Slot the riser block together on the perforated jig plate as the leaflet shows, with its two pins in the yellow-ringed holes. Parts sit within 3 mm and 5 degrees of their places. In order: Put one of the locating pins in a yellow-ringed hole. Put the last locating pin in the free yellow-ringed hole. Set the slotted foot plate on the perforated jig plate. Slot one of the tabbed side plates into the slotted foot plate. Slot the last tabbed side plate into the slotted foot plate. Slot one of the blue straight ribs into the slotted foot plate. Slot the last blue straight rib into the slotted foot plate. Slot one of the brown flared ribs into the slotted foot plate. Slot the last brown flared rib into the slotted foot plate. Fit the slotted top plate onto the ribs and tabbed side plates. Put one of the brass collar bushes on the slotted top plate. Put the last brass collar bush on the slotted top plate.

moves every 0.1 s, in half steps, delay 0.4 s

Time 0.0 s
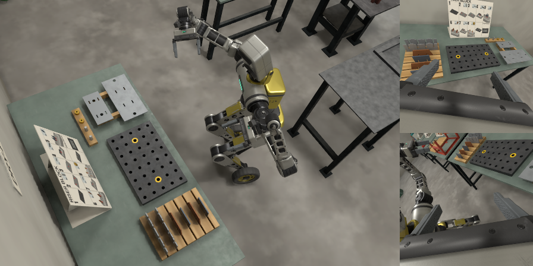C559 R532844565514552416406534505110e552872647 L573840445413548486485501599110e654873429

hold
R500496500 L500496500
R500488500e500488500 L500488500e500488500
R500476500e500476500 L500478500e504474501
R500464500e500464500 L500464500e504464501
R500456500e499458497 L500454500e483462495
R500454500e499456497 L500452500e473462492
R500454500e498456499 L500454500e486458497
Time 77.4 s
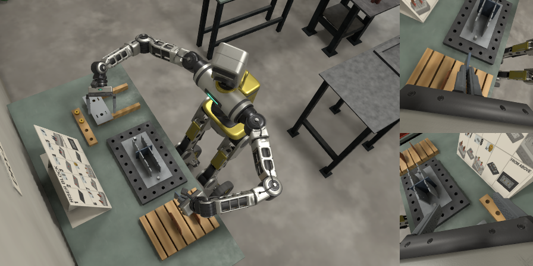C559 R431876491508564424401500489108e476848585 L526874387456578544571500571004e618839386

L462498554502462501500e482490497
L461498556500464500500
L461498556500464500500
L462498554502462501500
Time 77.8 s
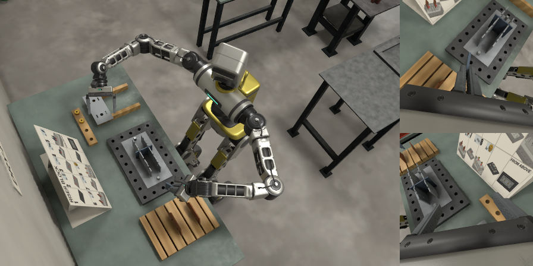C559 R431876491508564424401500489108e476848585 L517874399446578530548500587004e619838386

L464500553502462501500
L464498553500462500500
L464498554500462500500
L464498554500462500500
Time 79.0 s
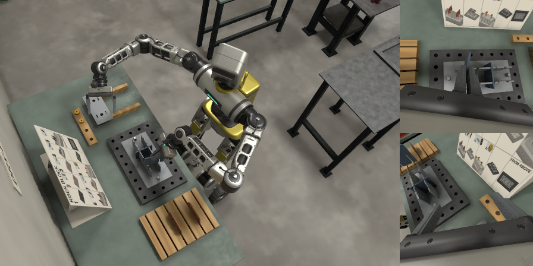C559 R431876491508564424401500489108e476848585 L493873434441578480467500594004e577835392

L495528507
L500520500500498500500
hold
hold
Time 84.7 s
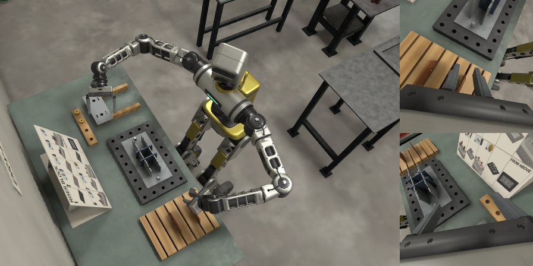C559 R431875491508564424401500489108e476848585 L537890391454578544569500572029e630838389

hold
hold
hold
L496518505500500500496e494498498
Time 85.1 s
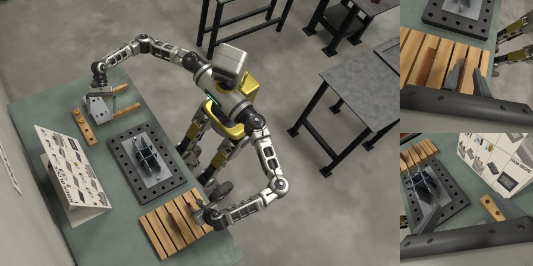C559 R431875491508564424401500489108e476848585 L546892381465577553584500554029e627839388

L492534510500500500492
L489538511
L491534512
L494532510
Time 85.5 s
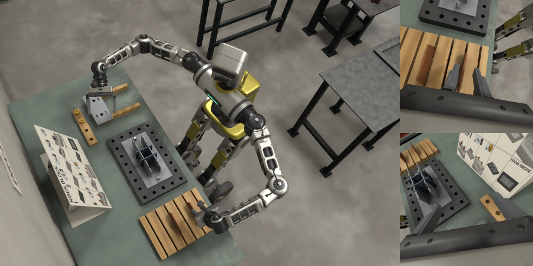C559 R431875491508564424401500489108e476848585 L547892380467578554586500552029e626839388

L494528509
hold
L498504499
L500500500
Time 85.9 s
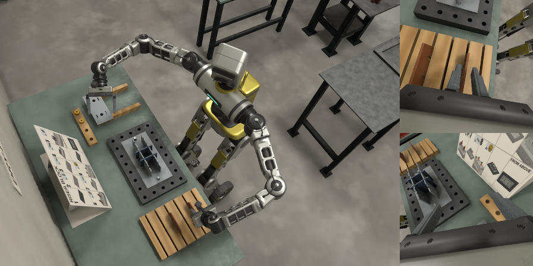C559 R431876491508564424401500489108e476848585 L545899382467578554586500552021e624840387

L500500500500500500479
hold
L500500500
hold
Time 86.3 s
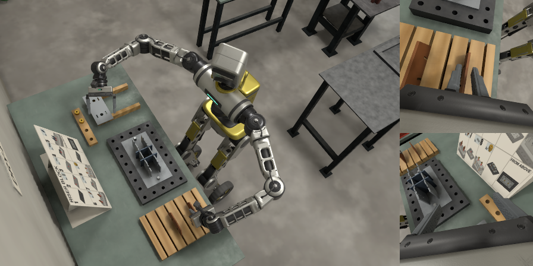C559 R431875491508564424401500489108e476848585 L544903383467578554586500552021e623842387

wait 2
L500476500
L500450500
L500424500
L500412500
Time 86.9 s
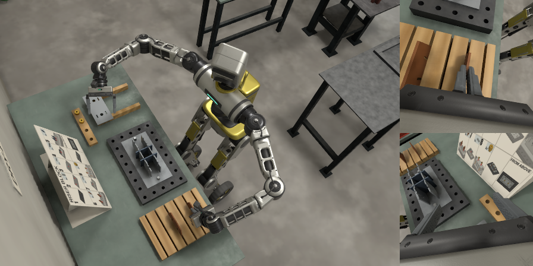C559 R431876491508564424401500489108e476848585 L544903383467578554586500552004e623842387

L498408499
L493414506500498500500
L483434521500488500500
L468454539500480500500e510484502
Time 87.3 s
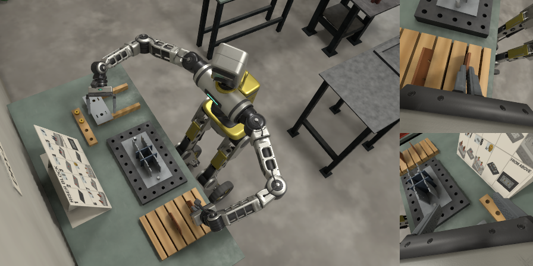C559 R431876491508564424401500489108e476848585 L544894383468578554586500552004e625839388

L453476553500472500500e507488505
L444492560500468500500e503490503
L442498565502464501500
L441498567502462501500
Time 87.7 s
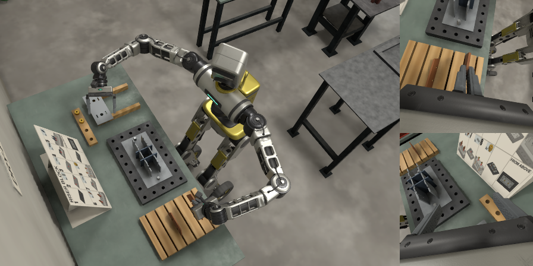C559 R431876491508564424401500489108e476848585 L543876385466578552584500555004e627835388

L441498569499462502500
L439498568499464502500
L439498568502464501500
L441500567502462501500
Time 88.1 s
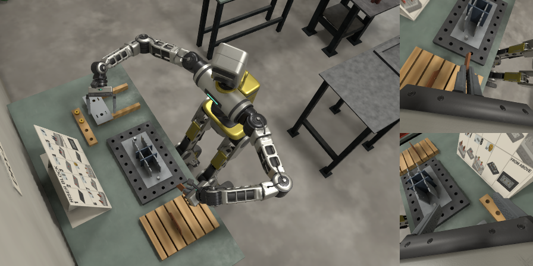C559 R431876491508564424401500489108e476848585 L531874398455578543568500573004e627833388

L441498567500462500500
L443498568500462500500e420474496
L442498565500462500500
L444498566500462500500
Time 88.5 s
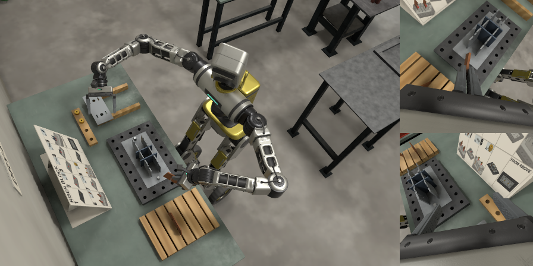C559 R431875491508564424401500489108e476848585 L518874412445578529546500589004e620831386

L443498568502462501500
L443498568501462503500
L444500566500462500500
L445498564500462500500e383486557
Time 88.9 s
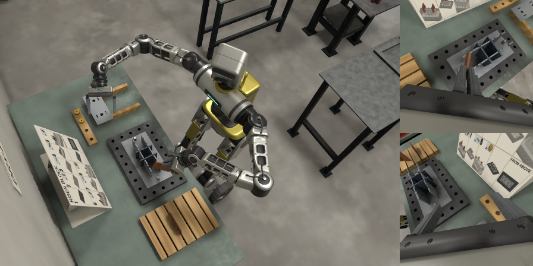C559 R431876491508564424401500489108e476848585 L506874427439578512519500598004e603827386

L446496567502464501500e393486565
L446498567501464503500e396492579
L448498566499464502500e404498587
L452498563500464500500e418498588
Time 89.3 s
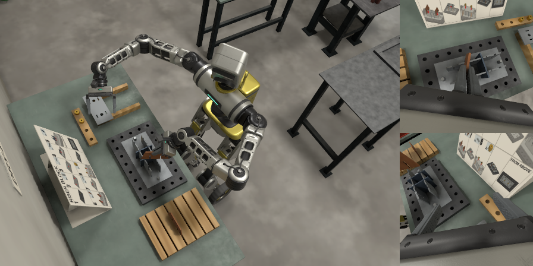C559 R431876491508564424401500489108e476848585 L493874441438578494491500600004e577825393

L460500553502470501500e436502580
L469504540499478502500e456506562
L483516521500488500500e475512537
L494526509e490510513
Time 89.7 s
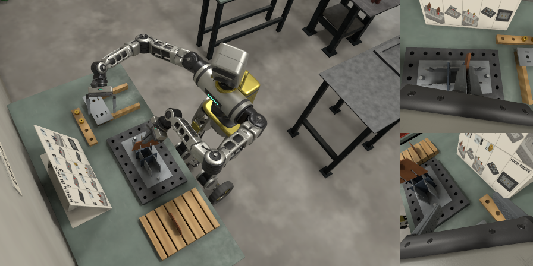C559 R431876491508564424401500489108e476848585 L481874456441578477464500593004e554823409

L499518502
hold
L502500501
L500500500
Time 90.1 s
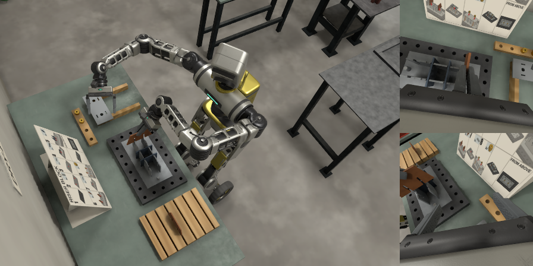C559 R431876491508564424401500489108e476848585 L474875465447578467448500586004e544824423

L500500500
L501506503499500502500
L501514503
L501522503
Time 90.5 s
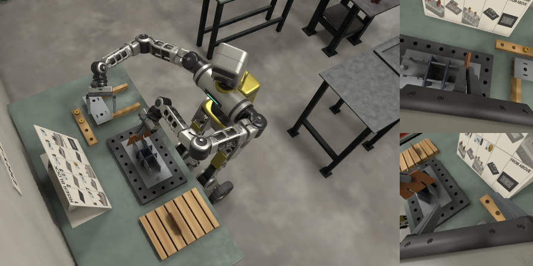C559 R431876491508564424401500489108e476848585 L474878465446578468448500586004e543825423

L499528502
L500534500
L502536501
L502536501
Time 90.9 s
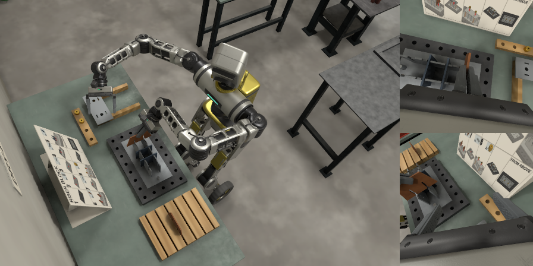C559 R431876491508564424401500489108e476848585 L474880465446578467448500586004e543826423

L500536500
L500532500
L500528500
L500524500
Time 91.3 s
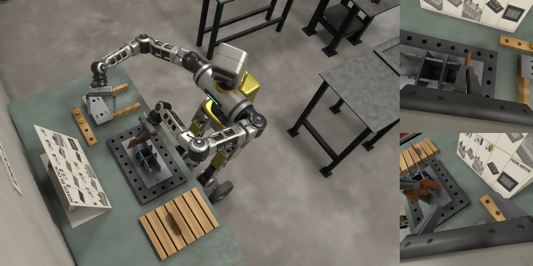C559 R431876491508564424401500489108e476848585 L474888465446577467448500586004e543830424

L500520500
L500512500
hold
L500504500
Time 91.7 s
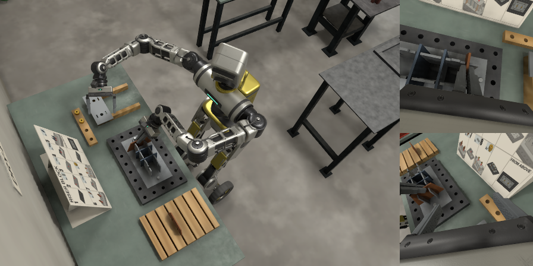C559 R431876491508564424401500489108e476848585 L474895465446578467448500586004e542834424

hold
L500498500
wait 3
L500500500500500500515
L500500500500500500512
hold
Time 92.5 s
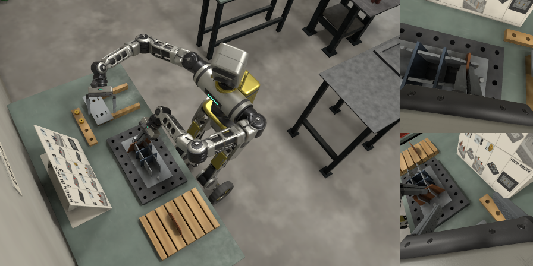C559 R431876491508564424401500489108e476848585 L474897465446577467448500586004e542836425

hold
hold
L506484502
L510466506
L518452498500504500504
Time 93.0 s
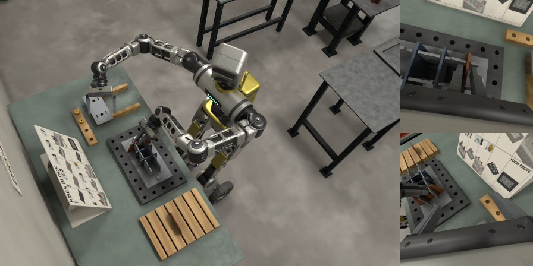C559 R431875491508564424401500489108e476848585 L474897465446577467448500586016e542836425

L523450485500510500500
L527466465500518500500
L528486446500524500500
L532498431500530500500
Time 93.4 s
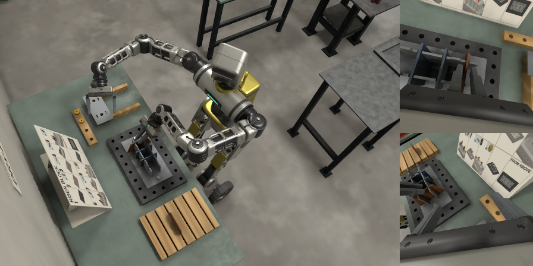C559 R431876491508564424401500489108e476848585 L476892466446578468449500586016e542834424

L534500423500534500504
L535502421501536498500e595488421
L535502421501536498500e602486431
L535500421500536500500e604492442
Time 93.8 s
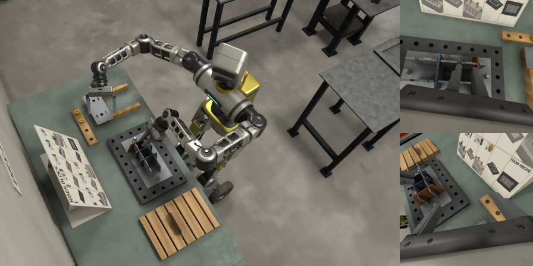C559 R431876491508564424401500489108e476848585 L481886457441577476462500592020e550829413

L538502420500536500504e604496453
L538502420500536500500e603492463
L538504420500536500500
L535504421498536499500
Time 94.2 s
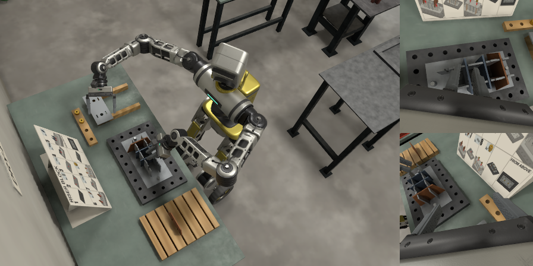C559 R431876491508564424401500489108e476848585 L489886440437578493488500599024e570827396

L534504423498536499500
L536506424500534500500
L538508425500534500504
L538508425498536499500
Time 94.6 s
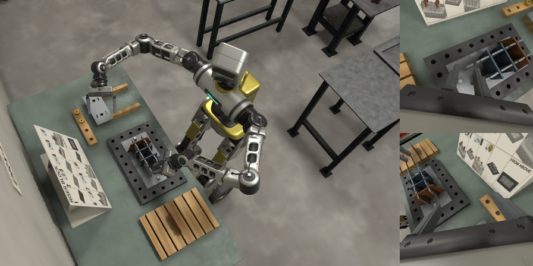C559 R431875491508564424401500489108e476848585 L498887422438577510515499599028e593825387

L539508423498538499500
L540508421500538500497
L540508421500538500500
L540510421500538500500
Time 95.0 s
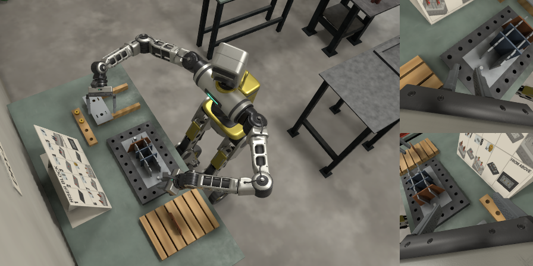C559 R431875491508564424401500489108e476848585 L506888405442578525539500592032e607829386

L540510421500538500500
L538510420498536499500
L537508422498534499500
L533508433498530499500
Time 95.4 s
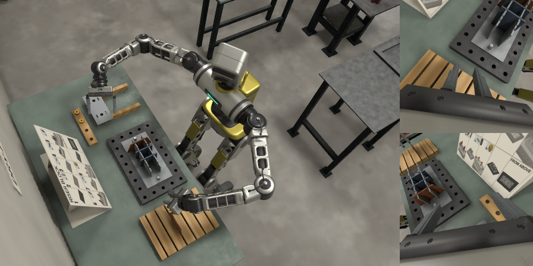C559 R431875491508564424401500489108e476848585 L514890388451578540563500578029e610835385

L526506450498522499500
L515504472498512499500
L504502489
hold
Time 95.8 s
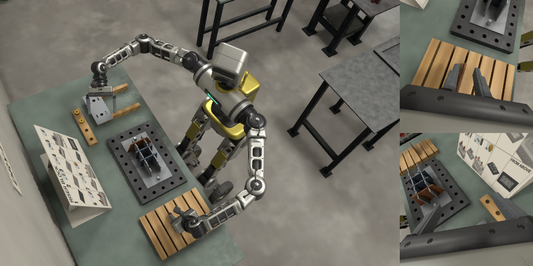C559 R431875491508564424401500489108e476848585 L523891371463577551581500559029e602838386

hold
L500502500500502500495
L495516507
L490532513500500500492
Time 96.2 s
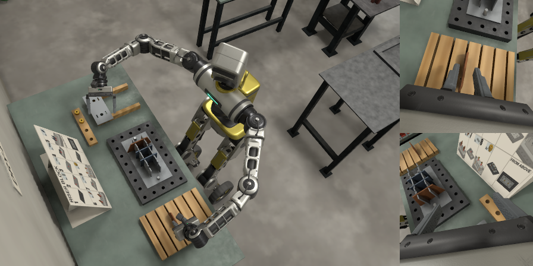C559 R431875491508564424401500489108e476848585 L525892366467578554585500552029e595840387

L490538515
L492536514
L494532510
L494528509
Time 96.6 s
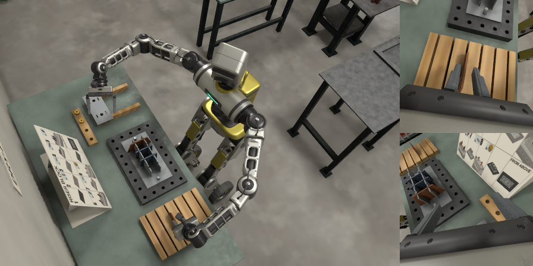C559 R431875491508564424401500489108e476848585 L525894367468578554586500551021e594840387

L496516505
L499504502
hold
L500500500500500500478
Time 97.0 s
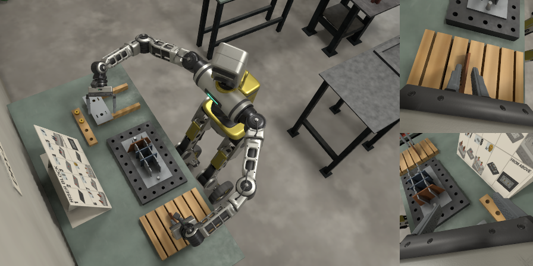C559 R431875491508564424401500489108e476848585 L523902370467578554586500552021e594844387

L500500500
hold
hold
hold
hold
